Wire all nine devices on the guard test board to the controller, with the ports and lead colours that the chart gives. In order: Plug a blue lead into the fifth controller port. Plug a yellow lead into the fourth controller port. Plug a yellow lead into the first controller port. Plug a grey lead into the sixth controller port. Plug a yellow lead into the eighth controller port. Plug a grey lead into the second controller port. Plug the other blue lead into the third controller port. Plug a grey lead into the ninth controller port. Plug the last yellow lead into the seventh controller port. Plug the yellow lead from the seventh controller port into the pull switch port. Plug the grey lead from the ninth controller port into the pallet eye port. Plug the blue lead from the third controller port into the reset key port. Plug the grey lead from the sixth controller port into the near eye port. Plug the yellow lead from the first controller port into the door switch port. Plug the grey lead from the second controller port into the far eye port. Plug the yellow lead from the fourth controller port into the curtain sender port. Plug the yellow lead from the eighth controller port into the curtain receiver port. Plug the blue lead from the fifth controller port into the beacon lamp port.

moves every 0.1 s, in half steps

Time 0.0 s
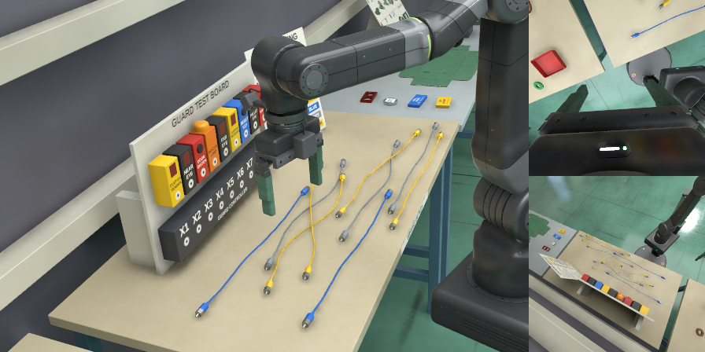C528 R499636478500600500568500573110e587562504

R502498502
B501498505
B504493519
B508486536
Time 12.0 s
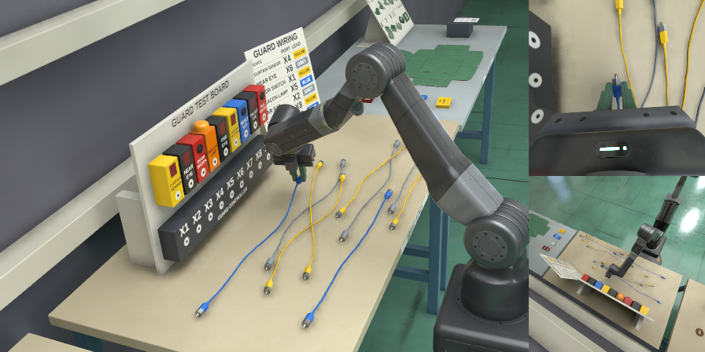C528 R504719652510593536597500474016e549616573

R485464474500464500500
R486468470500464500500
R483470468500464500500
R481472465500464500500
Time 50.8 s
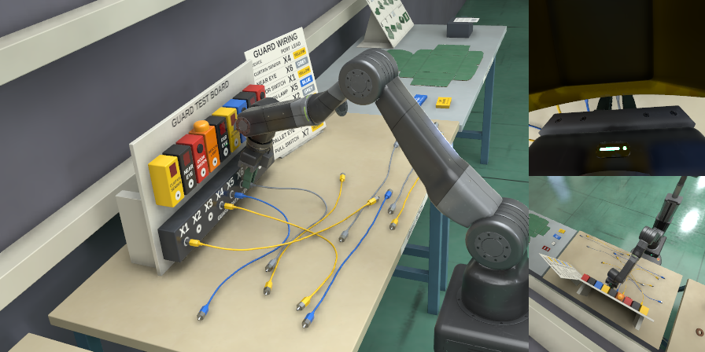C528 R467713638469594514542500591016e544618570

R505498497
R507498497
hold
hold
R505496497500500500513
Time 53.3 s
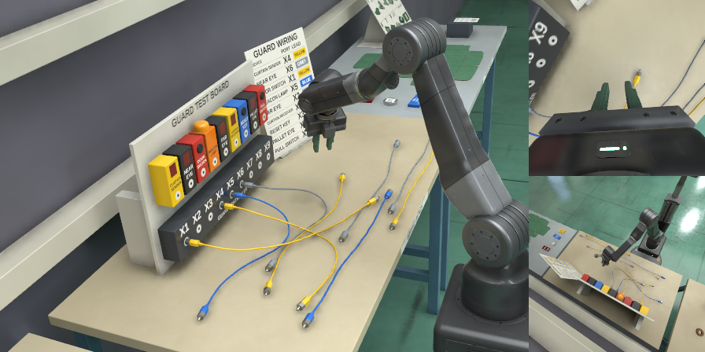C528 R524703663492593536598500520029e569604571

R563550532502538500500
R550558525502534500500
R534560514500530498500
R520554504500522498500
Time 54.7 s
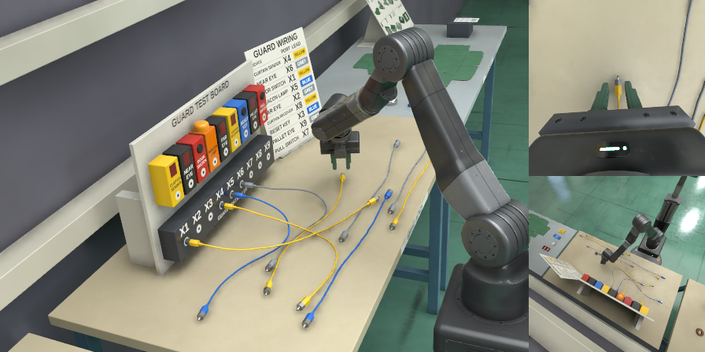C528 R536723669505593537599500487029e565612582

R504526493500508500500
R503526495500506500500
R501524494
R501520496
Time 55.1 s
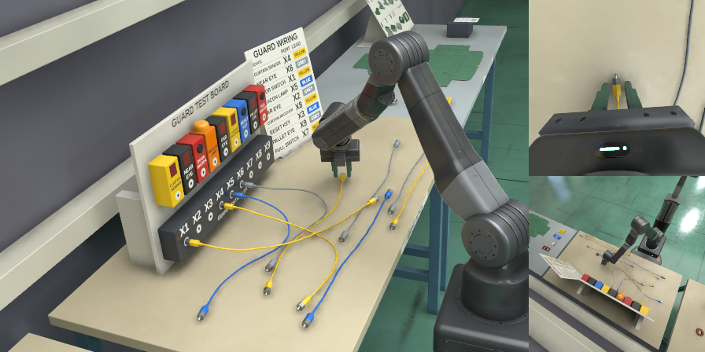C528 R536729668506593537599500483029e563614584

R500510498
hold
hold
R500498498500500500472
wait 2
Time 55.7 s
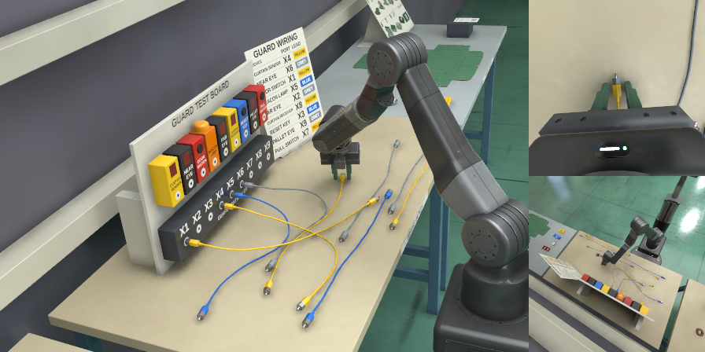C528 R536730668506593537599500483029e562615585

hold
hold
hold
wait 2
R501480496500498500500
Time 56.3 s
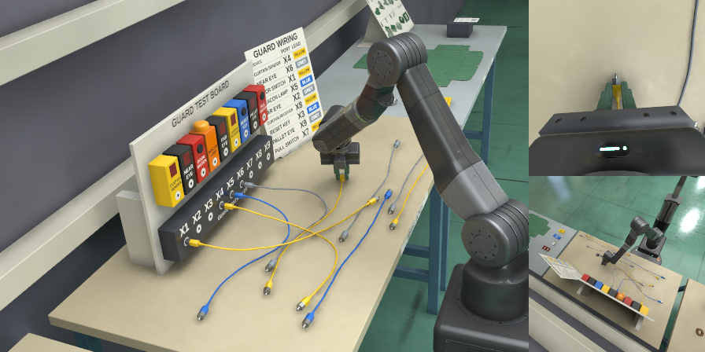C528 R536730668506593537599500483016e562615585

R501462496500494500500
R495454497502484500500
R489456495502476500500
R479456493500470500500
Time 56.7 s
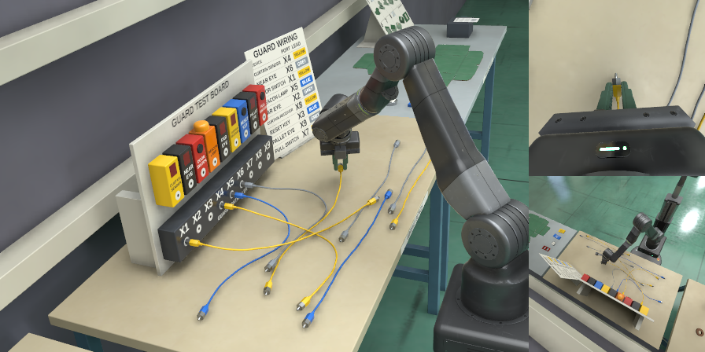C528 R534721667501593538600500497016e565611580

R472458490500466500500
R466460488500464500500
R462464488500464500500
R458470487500464500500
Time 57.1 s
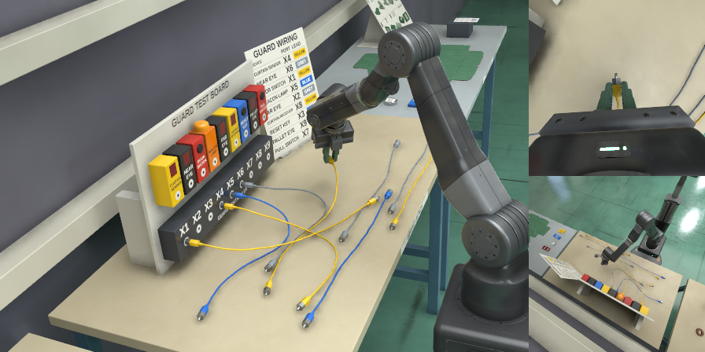C528 R526713665491593537597500524016e567607576

R454472486500464500500
R452478485500466500500
R452482487500466500500
R452488487500464502500
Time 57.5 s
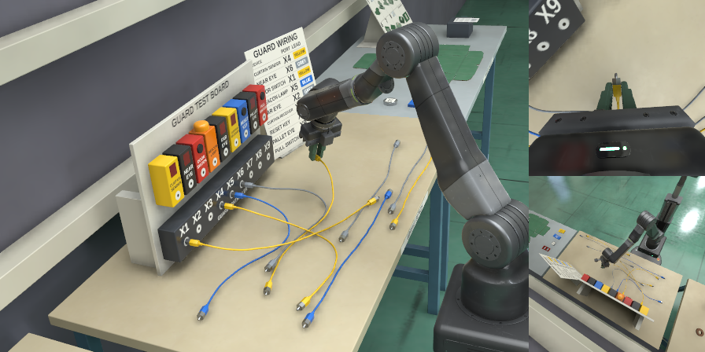C528 R515709663482593533587500549016e566607574

R449490489500464502500
R449492489500466500500
R449496491500466500500
R448498493500464500500
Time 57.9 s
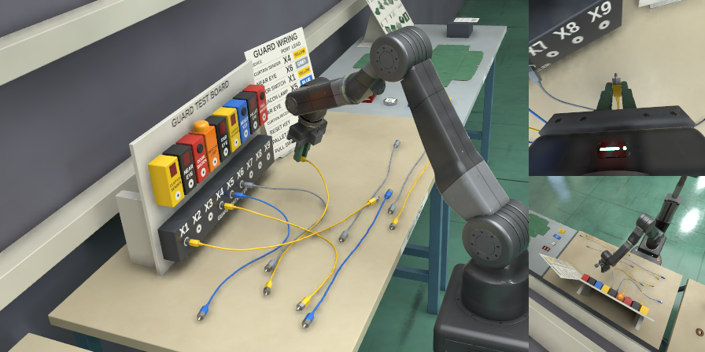C528 R504708661474593527571500571016e562609575

R448502495500464500500
R447504497500464502500
R451508500500466502500
R454514504500470500500
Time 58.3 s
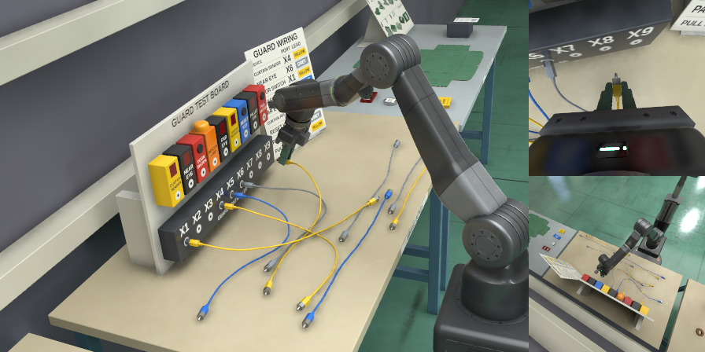C528 R492710661468593518550500587016e557614579

R458518507500476500500
R467516509
R478510507500496500500
R489504504
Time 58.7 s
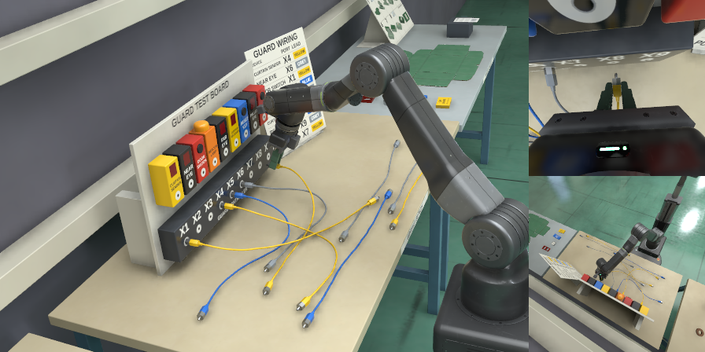C528 R486713663466593515542500591016e552620583

R496500501
hold
hold
hold
R490498500
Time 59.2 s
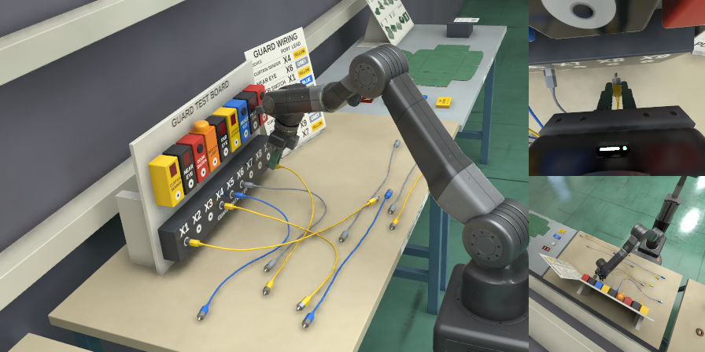C528 R485713663466593515542500591016e552620583

R479500504500498498500
R479500504
R483498504
R485498505
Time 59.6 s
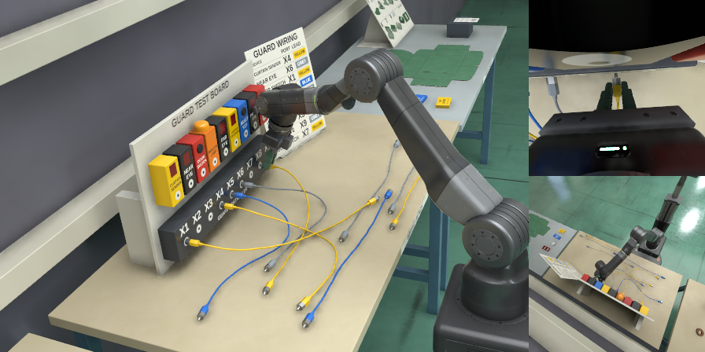C528 R481713664467593515541500591016e549623585

R484498507
R482498508
R482500508
R486500507
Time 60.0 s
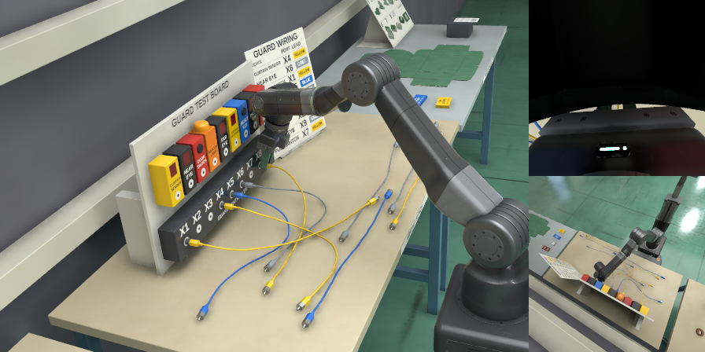C528 R479713665468594514541500591016e547625586

hold
hold
R498498502
R505498497
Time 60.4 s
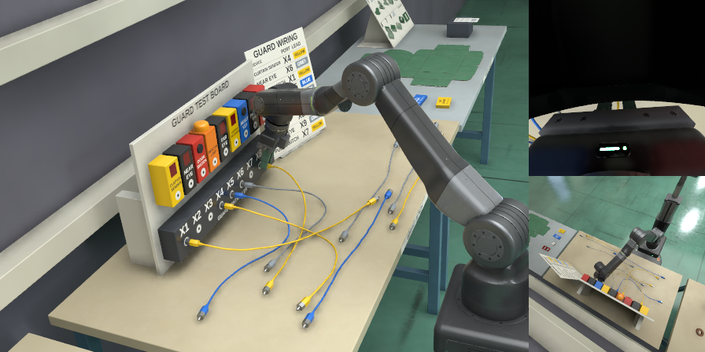C528 R479713665468594514541500591016e547625586

R507498495
hold
hold
R503496497500500500500
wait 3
R503496497500500500513
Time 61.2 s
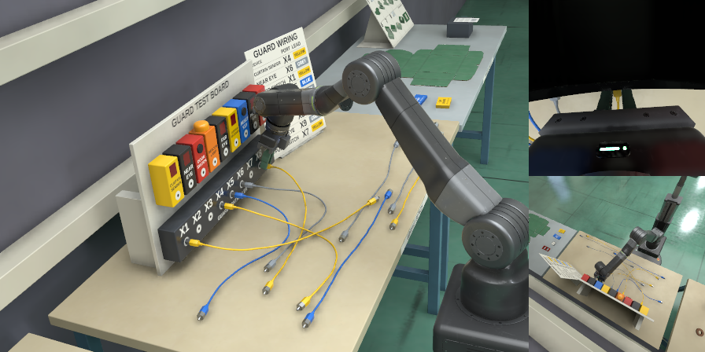C528 R479713665467593516541500591016e548624585

hold
hold
hold
hold
R502498498
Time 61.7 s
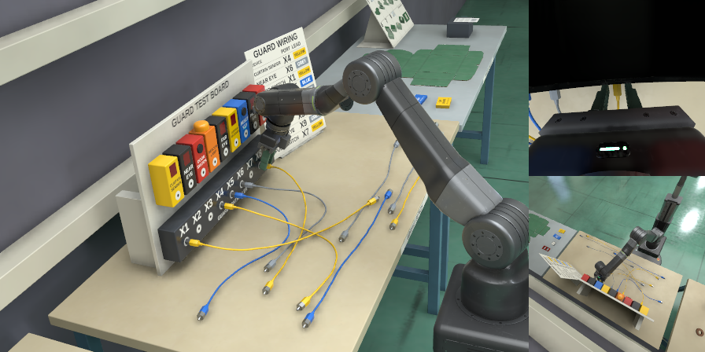C528 R479713665467593515541500591029e548624585

R507494497
R518484492
R531470482498494500500
R542456476498484500500
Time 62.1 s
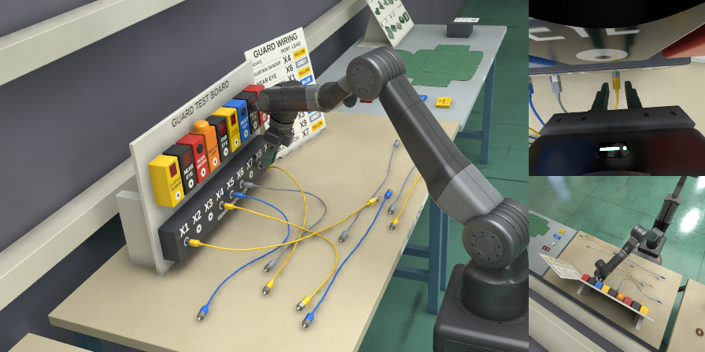C528 R483710663467593514540500592029e551621583

R547450471500476500500
R553452464500470500500
R553462456500466500500
R550470449500464500500
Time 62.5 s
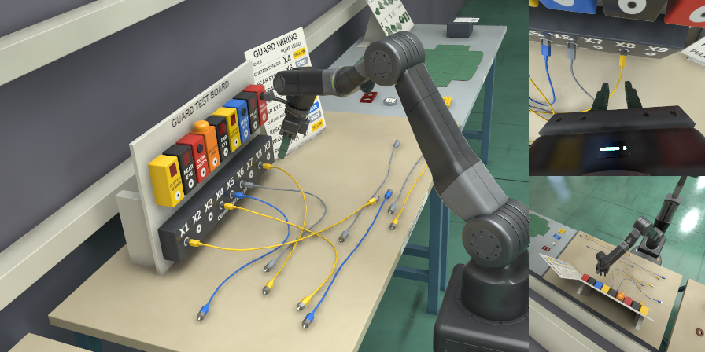C528 R494700656464593507519500598029e561611578

R547476443500464500500
R545484434500466500500
R540490431500466500500
R538492428498464500500
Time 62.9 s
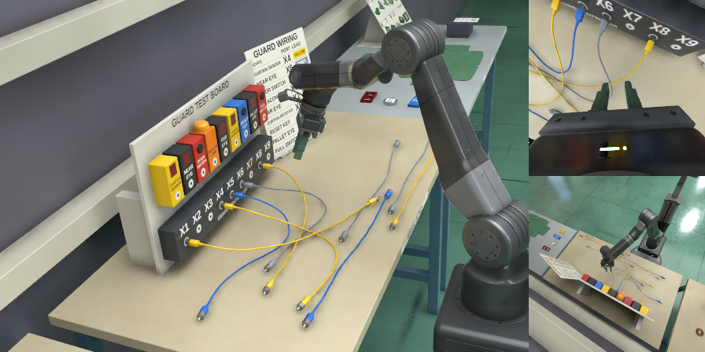C528 R503697645463593499495499600029e569604571

R536496428498464500500
R534500428500464500500
R535502426500464500500
R535502426500466500500
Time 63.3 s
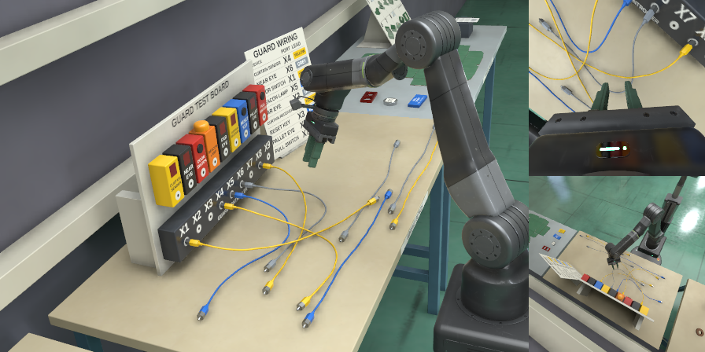C528 R512697627465593487465500594029e575599564

R532506427500466500500
R532510427498464500500
R532514427498464498500
R532520429500466500500
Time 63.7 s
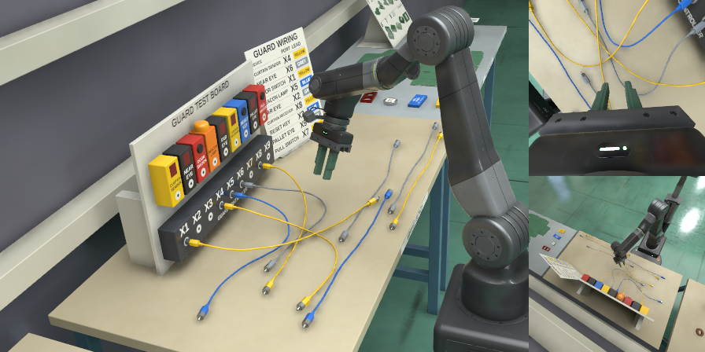C528 R519699611470593478441500581029e579596557

R531526431500466500500
R531530435500464500500
R528538439498464500500
R526546444498466500500
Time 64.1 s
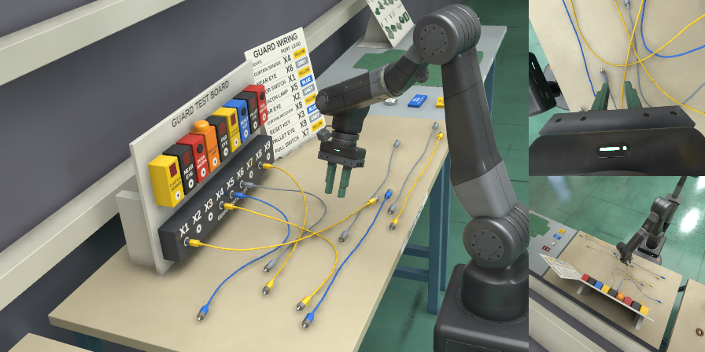C528 R525707597477593471422500562029e580594553

R522552456500468500500
R515554470500470500500
R510550484500476500500
R506538493
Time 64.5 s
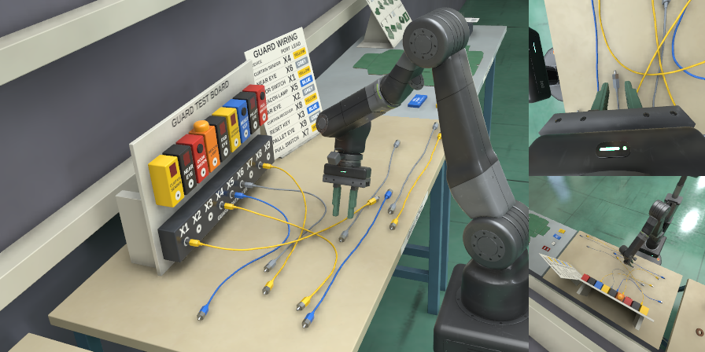C528 R528717591483593467411500545029e575597556

R503524497
R502512498500500500500
hold
hold
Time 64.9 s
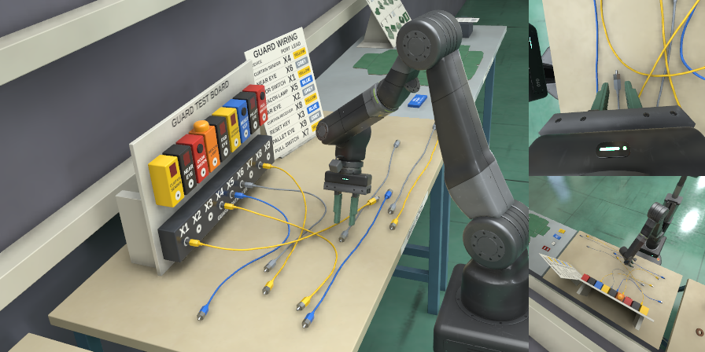C528 R529722590484593466409500542029e573598558

R500498500
hold
hold
R498500500
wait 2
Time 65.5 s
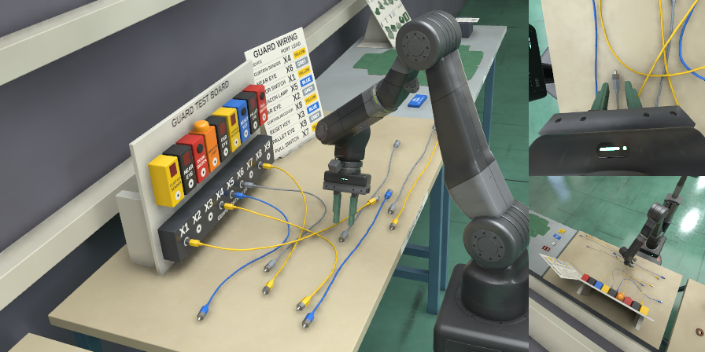C528 R528722590484593466409500543029e573598558

hold
R499510496
R497520493500502500500
R499526494
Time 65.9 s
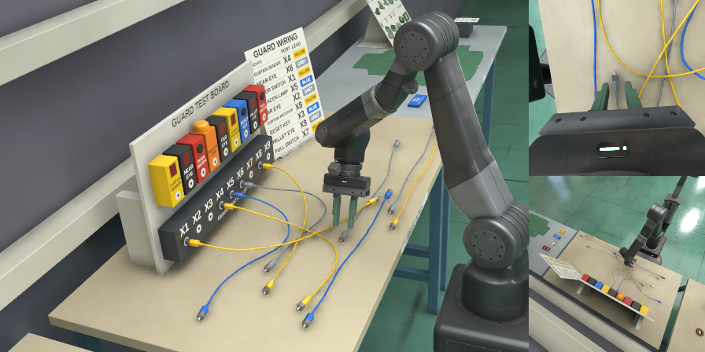C528 R528724590484593466410500543029e571599559

R501528496500502500500
R500524498
R500518498
R500510498
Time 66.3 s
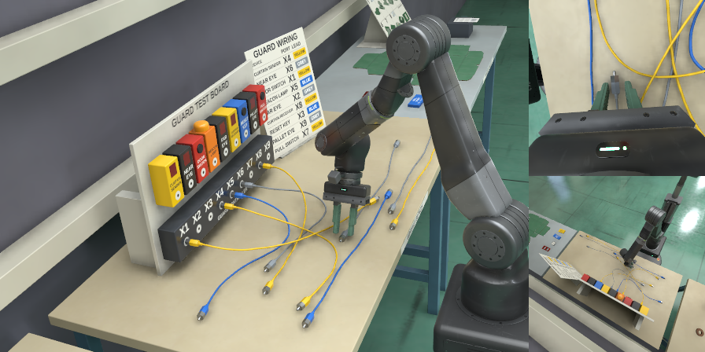C528 R528730589483593466410500544029e568601562

hold
hold
R502498498500500500472
hold
hold
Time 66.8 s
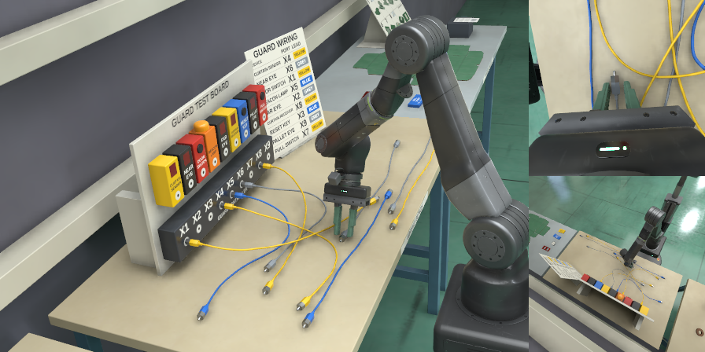C528 R528730589484593466410500544017e568601562

hold
hold
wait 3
R500480498500502500500
R497460497500506500500
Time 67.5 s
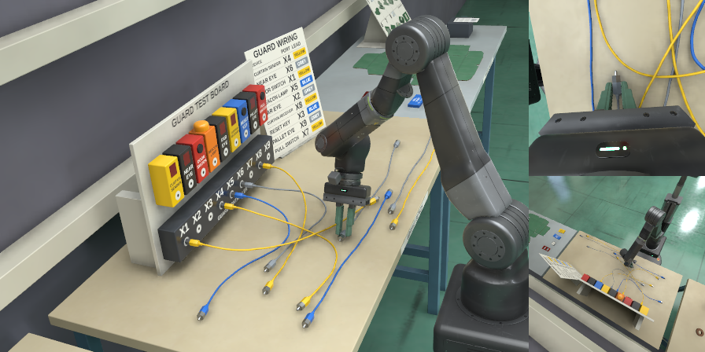C528 R528729589483593466410500544016e569600561

R487448495500518500500
R475446493500528500500
R459448489500534500500
R447452488500536500500
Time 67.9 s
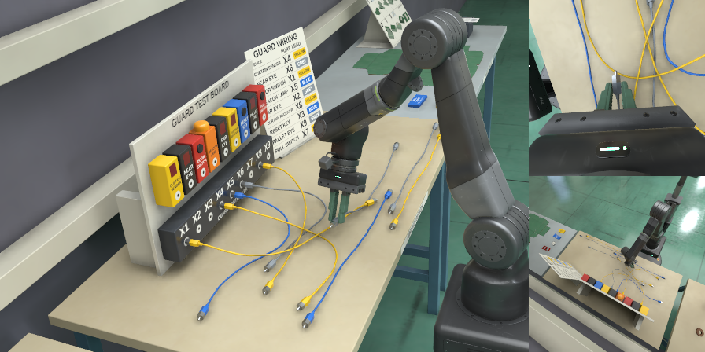C528 R522717588477593470420500561016e575596554

R441458487500536500500
R437464486500538500500
R433468487500538502500
R433474487500538502500
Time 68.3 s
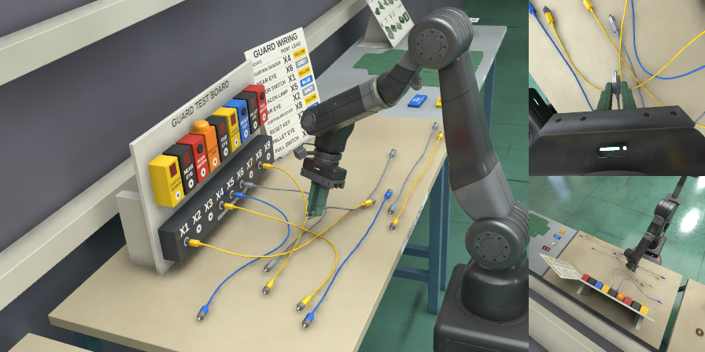C528 R508709585470593478441500581016e576594548

R433478487500538500500
R431482487502538500500
R429486487502538502500
R429488487500538502500
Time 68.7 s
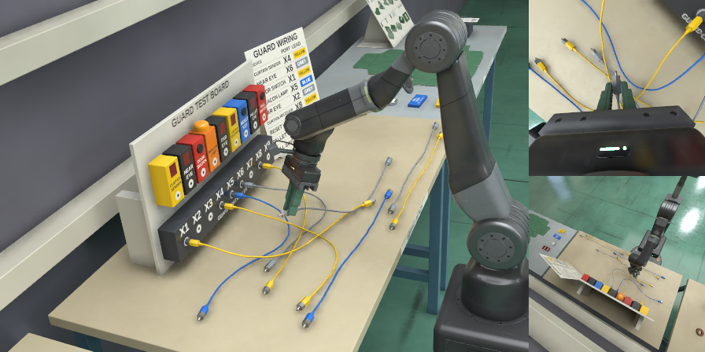C528 R493705583465593488466500594016e573595544

R431492487500538500500
R431494489500538500500
R431496489500536502500
R431498489500536502500
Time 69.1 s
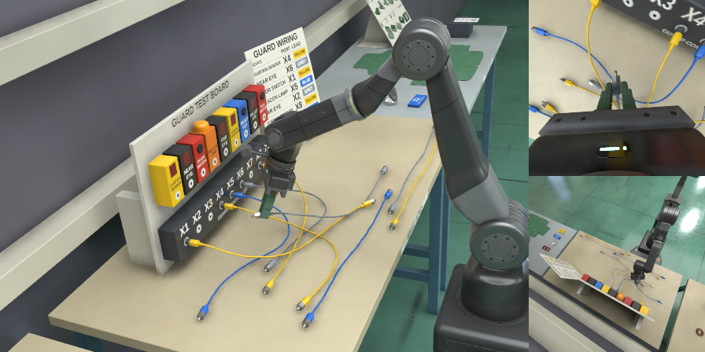C528 R477704580463593498494500600016e565597542

R430502491500538502500
R432506491500538500500
R434512494500538500500
R435520496502538502500
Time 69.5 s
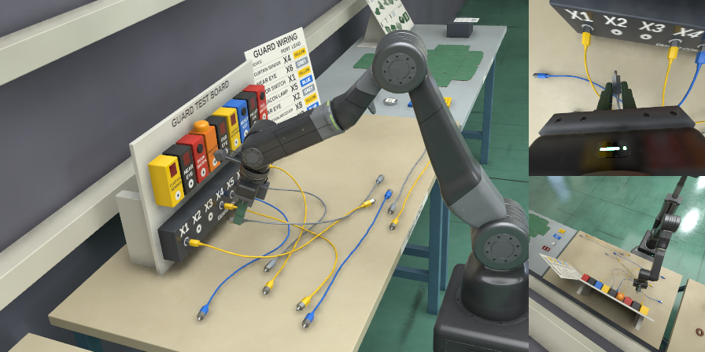C528 R462706578464593508523500597016e554602540

R441526506502534502500
R450528514500526500500
R464524515500514500500
R477516511500506502500
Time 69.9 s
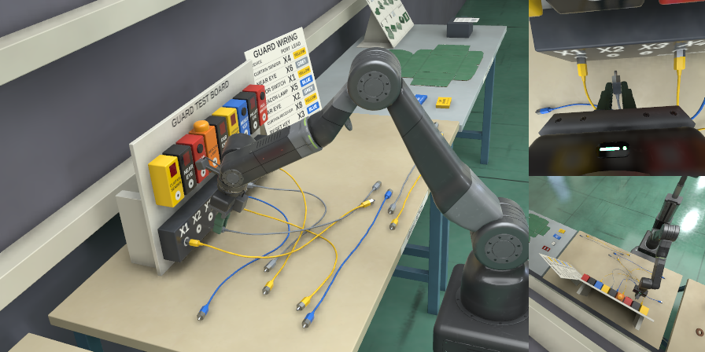C528 R450712580467593516541500591016e543609541

R489506506
hold
R500498500
hold
hold
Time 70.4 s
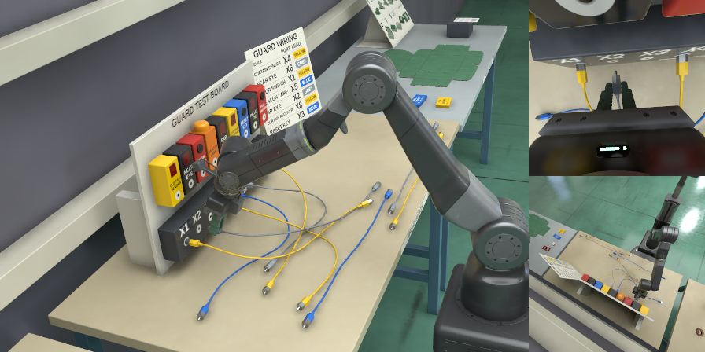C528 R448713581466593516542500591016e541611541

hold
hold
hold
R504498499
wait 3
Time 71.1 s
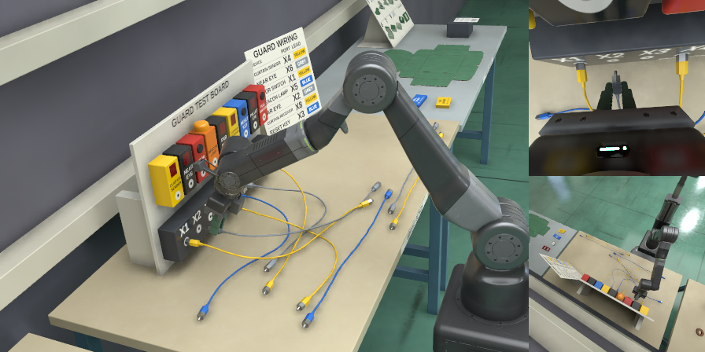C528 R448713581466593516542500591016e541610541

R491500504500500498500
R480500508498498498500
R478500507498498498500
R484498507
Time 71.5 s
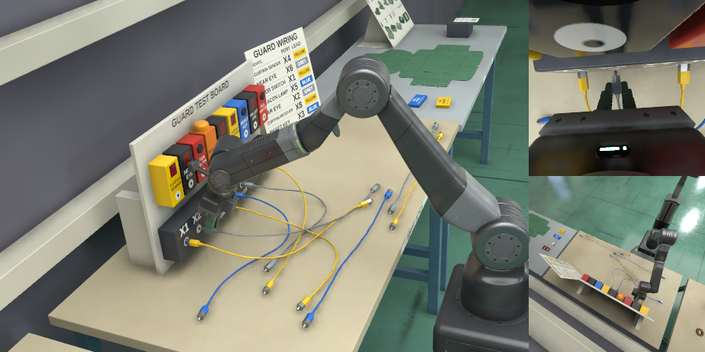C528 R445713582467593515541500591016e538613542

R488498508
R486500507
R484500509
R483500511
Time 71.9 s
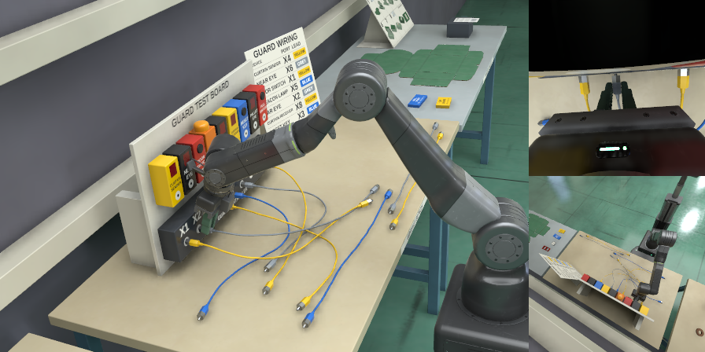C528 R442713583469594514541500591016e536615543

R484500509
hold
hold
R498498502
R504498499
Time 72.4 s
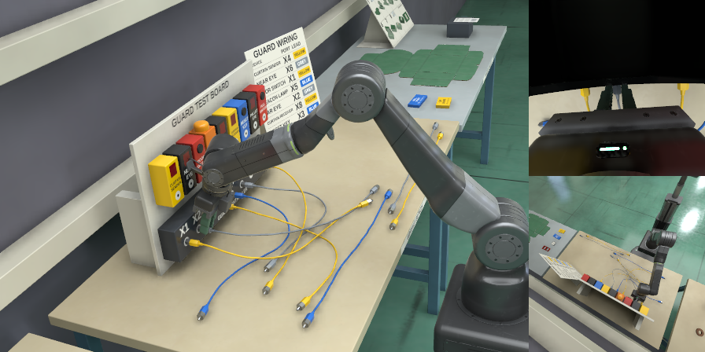C528 R442713583468594514541500591016e536615543

R506498499
hold
hold
R504498499500502500513
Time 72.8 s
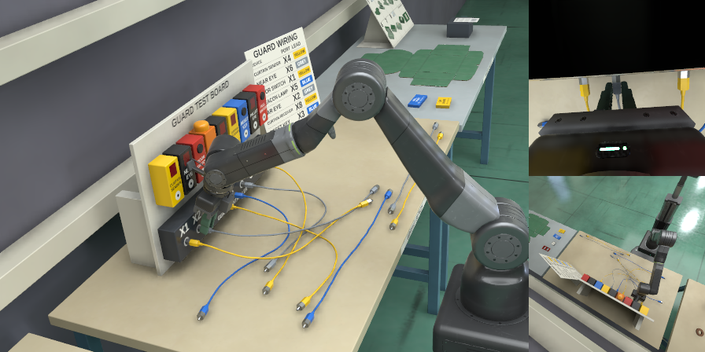C528 R442713583467593515541500591016e536614543

hold
hold
hold
hold
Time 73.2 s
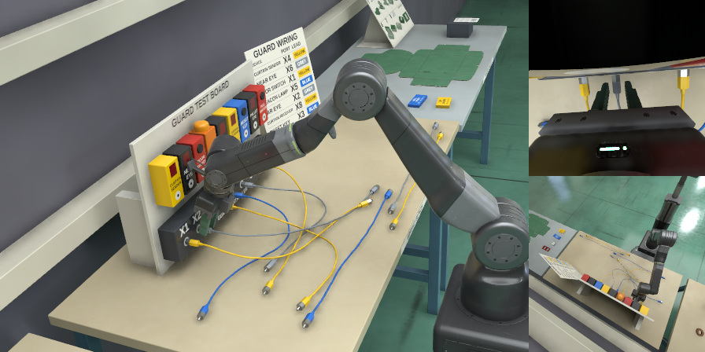C528 R442713583467593515542500591029e537614543

hold
R509490498500498500500
R520478492
R532464483500492500500
R542456474500480500500
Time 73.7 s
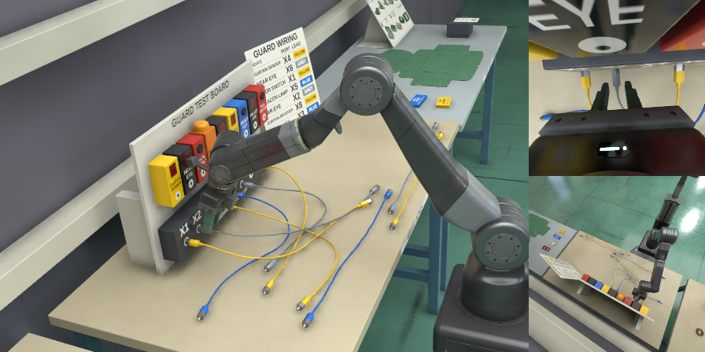C528 R446709581467593514539500592029e541611541

R550454466500470500500
R556456457500464500500
R557464447500464500500
R556474439500464500500
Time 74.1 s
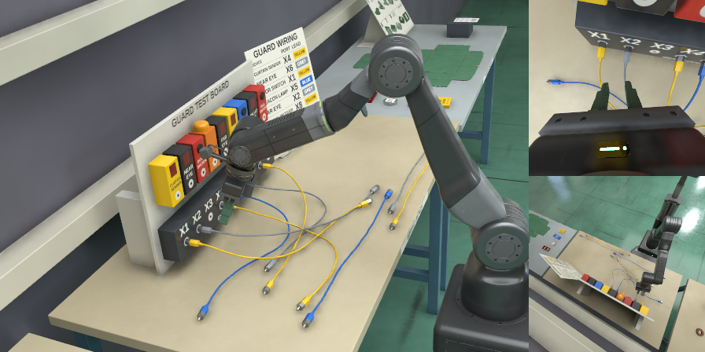C528 R458700572464593506515500599029e555602538

R555484434500464500500
R553490434498464500500
R552494431498464500500
R550496429500462500500
